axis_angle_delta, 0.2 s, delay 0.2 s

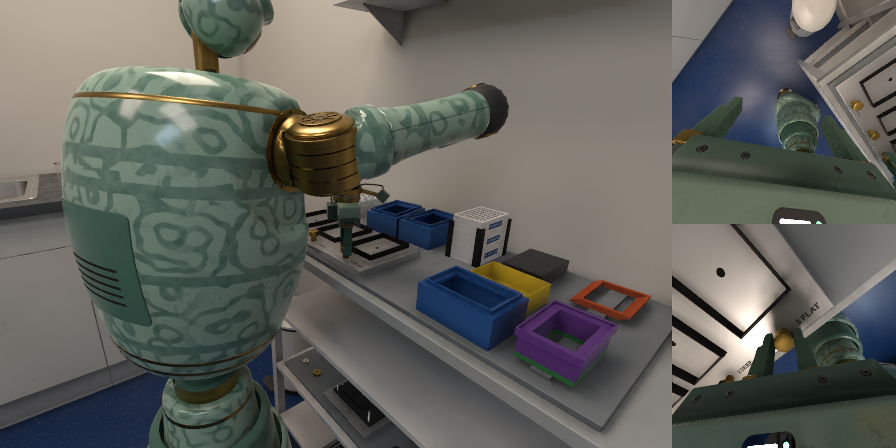R 332 -126 59, 0 0 -100, -78 -63 0, 26. L 380 345 219, 0 0 -100, 29 -96 0, 110. Base. Camera -361 -533 400, 80 50 -33, 53 -85 1

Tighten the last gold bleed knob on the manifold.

right position: 0.0 0.0 0.0; rotation: -0.06 -0.39 0.92 0.2; gripper: 4.1
left position: 0.0 0.0 0.0
base: 0.0 0.0 0.0
